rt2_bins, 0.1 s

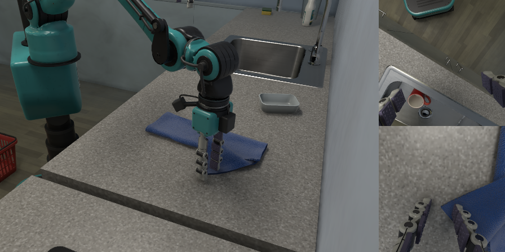R 310 -821 934, 0 0 -100, 88 47 0, 37. L 589 20 1121, 0 0 -100, 0 100 0, 116. Camera 19 -1349 1405, 35 78 -52, 92 -39 3

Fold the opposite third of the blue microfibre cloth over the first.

0 129 129 128 128 128 128 180 128 128 128 128 128 128 0
